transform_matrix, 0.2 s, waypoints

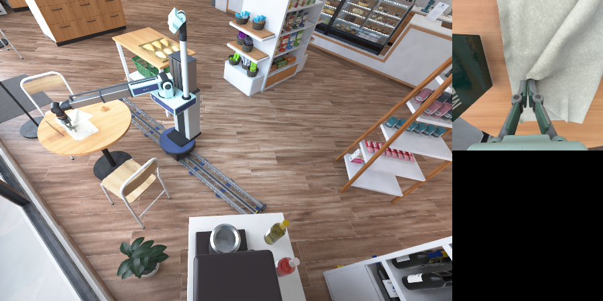R 843 -336 36, 0 0 -100, -100 -3 0, 2. Base. Camera 1005 1376 1411, -53 -33 -78, -64 76 11
matrix: 0.025 -1.000 -0.005 0.843 -1.000 -0.025 0.000 -0.336 0.000 0.005 -1.000 0.036; gripper: 0.002
base: 0.000 0.000 0.000

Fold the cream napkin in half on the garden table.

matrix: 0.025 -1.000 -0.003 0.846 -1.000 -0.025 -0.001 -0.335 0.001 0.003 -1.000 0.020; gripper: 0.000
